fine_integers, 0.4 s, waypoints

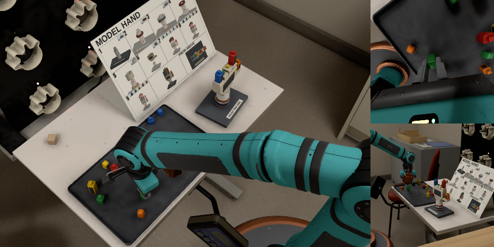R 499 -8 40, 0 0 -100, 88 -47 0, 19. Camera 155 405 1089, 26 -52 -81, -90 -44 -1
49882,-773,4040,-26873,-16194,13,1940

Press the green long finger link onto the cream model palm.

49833,-833,5437,-26882,-16194,1,1120
